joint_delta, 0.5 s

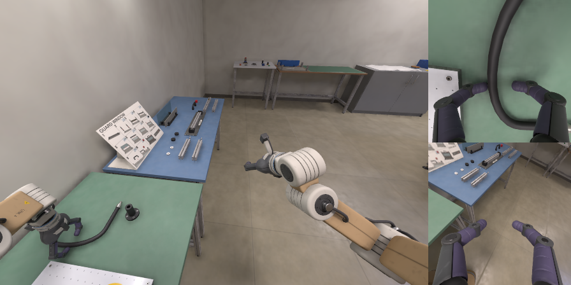R joints 29 30 -39 131 34 -98 92, 486 -262 280, 78 -6 -62, 8 -98 20, 46, tips 0 -32 146, 0 31 147. L joints 71 17 -144 15 -40 44 -69, 489 439 1, 2 0 -100, 99 -17 2, 38, tips 0 28 131, 0 -27 131. Torso joints 577. Base. Camera 104 -19 663, 79 -18 -58, -22 -98 0

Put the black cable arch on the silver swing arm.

R501500500501500499500501i500500500 L494492474486525520528499t500499500i500500500
